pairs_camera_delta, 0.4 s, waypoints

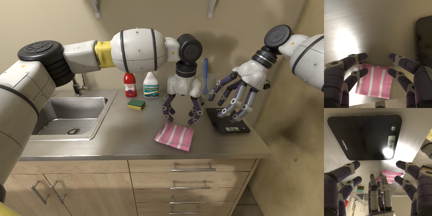R 285 -3 725, -47 74 47, 0 54 -84, 120, tips 30 -72 235, 29 73 235, -29 72 235, -29 -72 235. L 99 39 769, 1 77 64, 98 12 -16, 69, tips 30 48 235, 29 -47 235, -29 -48 234, -29 47 235. Camera 1407, 0 -84 -54

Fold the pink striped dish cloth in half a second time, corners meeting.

R: position x=+0 y=+0 z=+0 grip=+1 thumb thumb_x=+0 thumb_y=+0 thumb_z=+0 index index_x=+0 index_y=+0 index_z=+0 middle middle_x=+0 middle_y=+0 middle_z=+0 ring ring_x=+0 ring_y=+0 ring_z=+0 | L: position x=-4 y=+14 z=+18 rotation rx=+1.5 ry=+3.4 rz=+2.1 grip=+1 thumb thumb_x=+0 thumb_y=+0 thumb_z=+1 index index_x=+0 index_y=+0 index_z=+0 middle middle_x=+0 middle_y=+0 middle_z=+1 ring ring_x=+0 ring_y=+0 ring_z=+0
